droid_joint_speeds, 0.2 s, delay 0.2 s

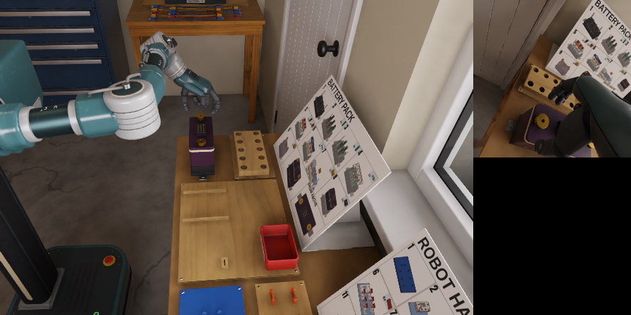R joints 95 -3 -93 89 58 -91 98, 519 196 142, 0 1 -100, 99 -11 0, 67, tips 15 6 124, 24 89 126, 6 88 125, -10 40 66, -21 39 59. Torso joints 596. Camera 563 -749 758, 6 75 -65, 100 -6 2

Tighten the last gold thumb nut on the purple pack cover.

[0.18, 0.35, 0.17, 0.54, 0.19, -0.16, 0.02, 0.17, 0.000, 0.000, 0.000, 0.000, 0.000, 0.000, 0.000, 0.000, 0.000, 0.000, 0.000, 0.000, 0.000, 0.000, 0.000, -0.013]
